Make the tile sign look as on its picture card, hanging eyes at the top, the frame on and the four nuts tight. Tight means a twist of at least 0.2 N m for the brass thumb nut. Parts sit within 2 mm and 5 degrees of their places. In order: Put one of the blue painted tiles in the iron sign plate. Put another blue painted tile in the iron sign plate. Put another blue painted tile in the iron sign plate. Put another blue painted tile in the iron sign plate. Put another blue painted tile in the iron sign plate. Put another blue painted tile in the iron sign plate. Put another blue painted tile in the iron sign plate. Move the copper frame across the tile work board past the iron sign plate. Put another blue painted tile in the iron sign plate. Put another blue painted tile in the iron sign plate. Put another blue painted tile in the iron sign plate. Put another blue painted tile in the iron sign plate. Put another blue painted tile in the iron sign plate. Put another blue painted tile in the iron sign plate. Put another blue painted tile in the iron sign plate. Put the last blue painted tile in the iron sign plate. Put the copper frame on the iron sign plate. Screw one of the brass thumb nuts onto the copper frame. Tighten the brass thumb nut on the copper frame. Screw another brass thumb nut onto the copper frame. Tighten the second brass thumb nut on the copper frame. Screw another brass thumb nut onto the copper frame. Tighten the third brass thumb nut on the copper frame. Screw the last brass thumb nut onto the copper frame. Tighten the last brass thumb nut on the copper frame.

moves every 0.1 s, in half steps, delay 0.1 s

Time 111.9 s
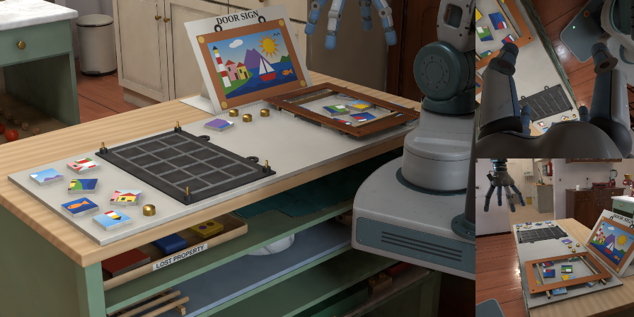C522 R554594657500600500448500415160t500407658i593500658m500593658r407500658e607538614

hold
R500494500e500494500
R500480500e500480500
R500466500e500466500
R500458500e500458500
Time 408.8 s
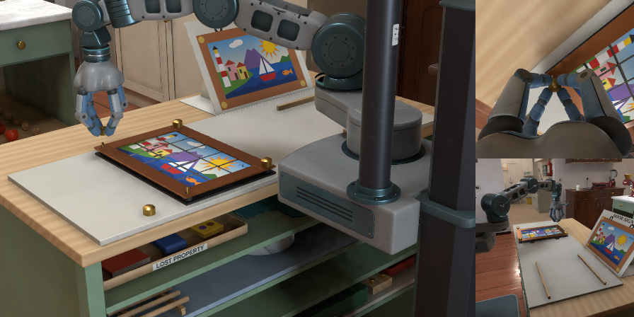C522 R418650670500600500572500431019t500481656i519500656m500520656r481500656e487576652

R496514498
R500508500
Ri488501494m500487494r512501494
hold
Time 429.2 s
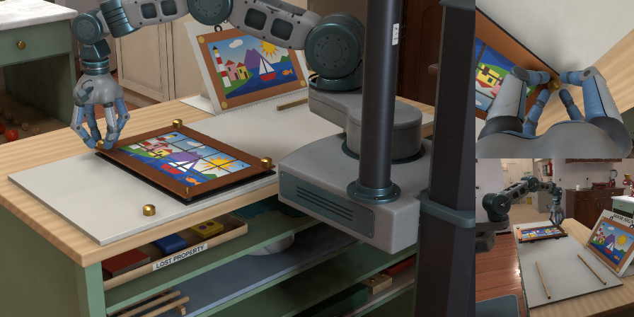C522 R417657671500600500433500574033t500474657i526500657m500526657r474500657e485574652

R500500500500376500500
R502500501500378500500
R500500500500376500500e504512502
R498500499500376500500
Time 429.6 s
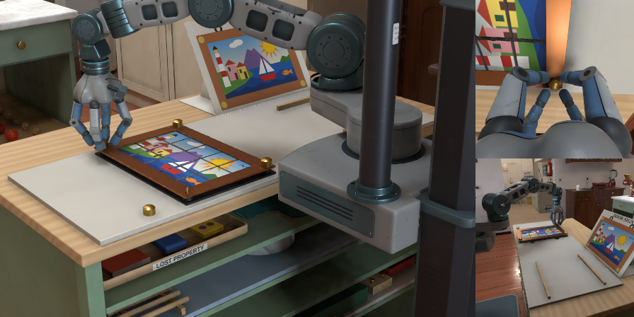C522 R417657671500600500400500494033t500474657i526500657m500526657r474500657e485575652

R502500501500376500500
R500498500500376500500
R498500499500376500500
R500500500500376500500e502510501
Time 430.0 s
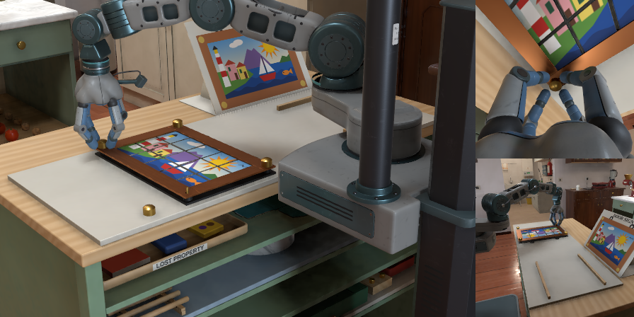C522 R417657670500600500443500418033t500474657i526500657m500526657r474500657e485577652

R502500501500376500500
R500498500502376501500
R498500499502376501500
R500500500500378500500e502510501
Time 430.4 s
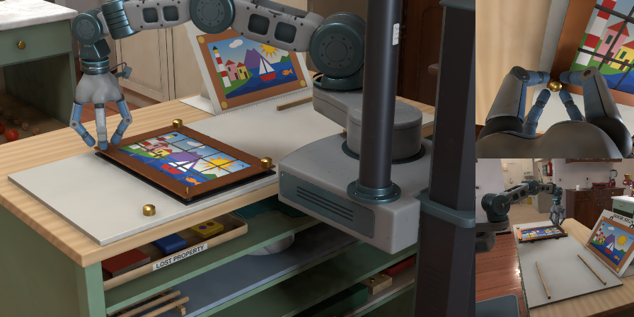C522 R417657670500600500529500404033t500474657i526500657m500526657r474500657e485579652

R502500501500390500500
R502500501500430500500
R501500498500472500500
hold
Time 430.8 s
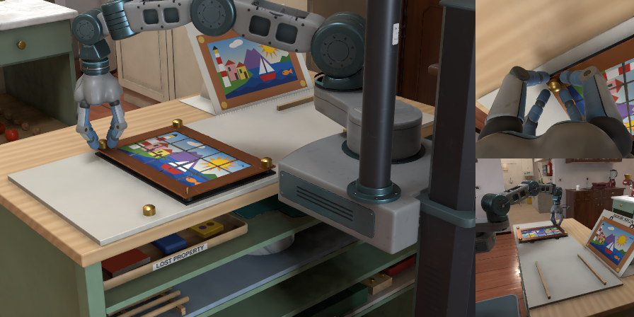C522 R417657670500600500586500448033t500474657i526500657m500526657r474500657e486580652

hold
hold
hold
R500502500
hold
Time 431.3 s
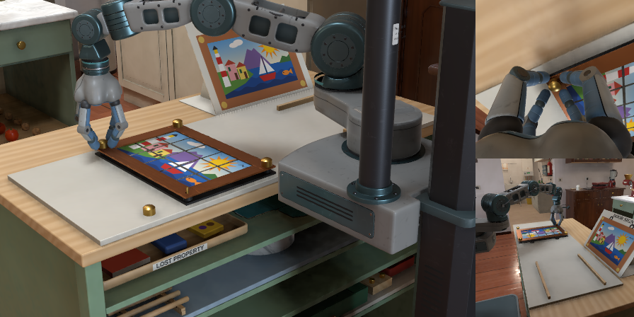C522 R417657670500600500587500450033t500474657i526500657m500526657r474500657e486580652

R500502500
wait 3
Rt500504500i496500500m500496500r504500500
hold
Rm500496500
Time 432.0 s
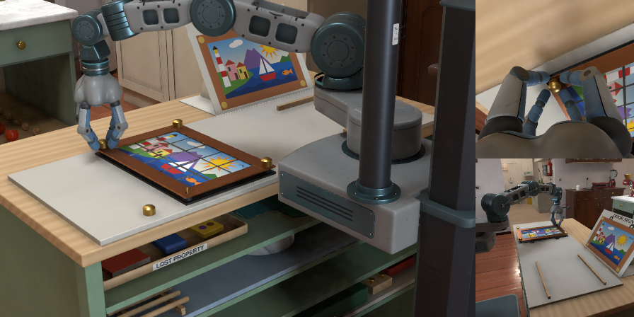C522 R417657670500600500587500450031t500475657i526500657m500525657r475500657e486580652

R500500500500508500500t500504500i496500500m500496500r504500500
R500500500500548500500t500500501i499500500m500499500r501500500
R500500500500592500500t500502499i495500498m500494498r505500498
R500500500500616500500t500505497i490500495m500489495r510500495e500496500
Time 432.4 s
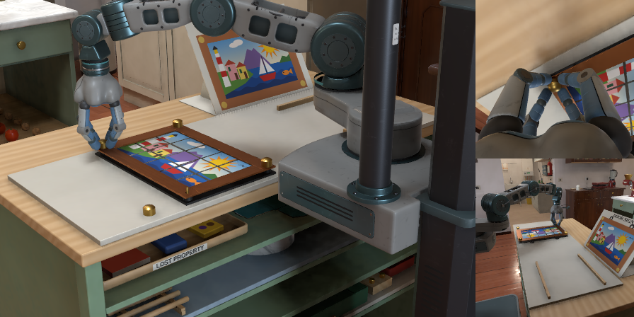C522 R417657670500600500579500439023t500479657i521500657m500521657r478500657e486580652

R499498502500622500500t500508495i487500493m500486492r514500493
R499498502500624500500i488500494m500487493r512500494e497498501
R499498502500624500500t500506497
R499496502502624501500
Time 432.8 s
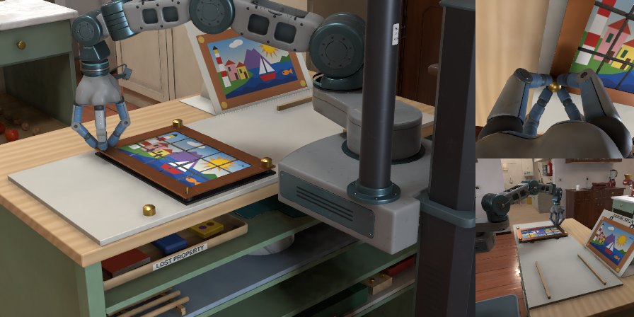C522 R417658670500600500505500400020t500481655i519500656m500519656r481500656e485579652

R499496502500624500500m500488494e497496501
R499496502500624500500
R499496502500624500500
R499496502500626500500
